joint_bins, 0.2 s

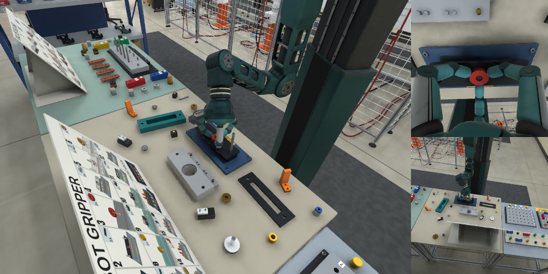R joints -15 -9 130 38 -102 124, 301 128 35, 0 0 -100, -8 -100 0, 33, tips 0 -26 135, 21 12 136, -21 12 136. Torso joints 671. Base. Camera 433 659 551, -13 -72 -68, -99 14 4

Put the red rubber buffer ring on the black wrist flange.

128 132 136 130 119 136 74 128 125 128 131 130 128 125 130 128 128 128 128 128
